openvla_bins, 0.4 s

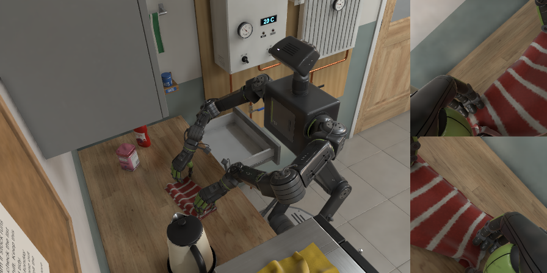R -91 192 1489, 11 77 63, -77 47 -43, 34, tips 15 23 124, 21 71 126, 4 71 125, -12 72 122, -28 74 109. L -4 296 1343, -20 82 54, 93 -2 37, 38, tips 15 -19 124, 21 -72 126, 4 -72 125, -13 -72 122, -28 -74 109. Base. Camera 2002, -9 -78 -62

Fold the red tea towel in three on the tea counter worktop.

126 113 116 128 128 128 104 128 128 128 128 128 128 128 128 128 128 128 128 128 128 128 134 113 121 128 128 128 118 128 125 128 128 128 128 128 128 128 128 128 128 128 128 128 128 128 128
